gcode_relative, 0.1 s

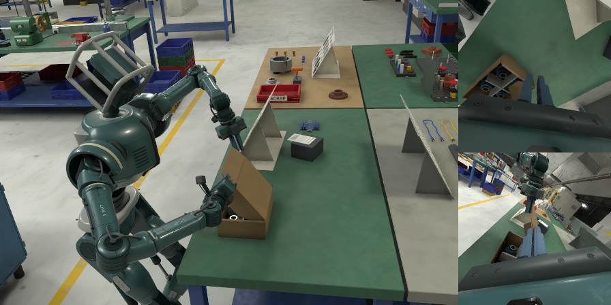R 417 -46 236, -2 100 0, 70 1 71, 2. L 400 247 193, 29 -1 -96, 74 64 21, 11. Base. Camera 765 -1263 986, -23 86 -46, 97 22 -8

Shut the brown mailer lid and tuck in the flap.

T1 G91 G1 X-1.8 Y-0.7 Z-3.2 A0.0 B-3.5 C0.0 S0.0
T2 G91 G1 X0.4 Y-1.6 Z4.3 A0.7 B0.6 C-4.0 S7.9
